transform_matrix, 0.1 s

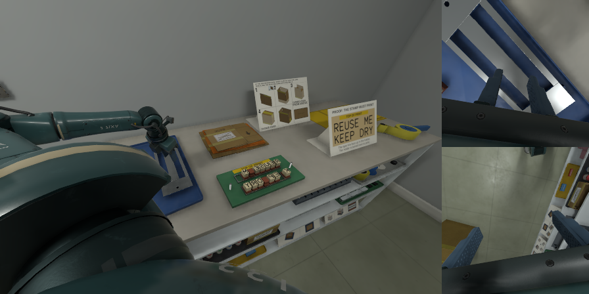R 306 -329 1148, 0 0 -100, 0 100 0, 110. L 281 546 949, 19 14 -97, 25 -96 -9, 40. Base. Head 44 38. Camera 91 60 1369, 57 55 -61, 70 -72 0
right matrix: -1.000 0.002 0.001 0.306 0.002 1.000 0.000 -0.329 -0.001 0.000 -1.000 1.148; gripper: 0.110
left matrix: 0.949 0.250 0.190 0.281 0.226 -0.964 0.138 0.546 0.218 -0.088 -0.972 0.949; gripper: 0.040
base: 0.000 0.000 0.000
head: 0.769 0.662

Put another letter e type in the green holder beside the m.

right matrix: -1.000 0.001 0.000 0.306 0.001 1.000 0.000 -0.329 0.000 0.000 -1.000 1.148
left matrix: 0.902 0.377 0.212 0.246 0.343 -0.922 0.181 0.599 0.263 -0.091 -0.960 0.950
head: 0.766 0.662
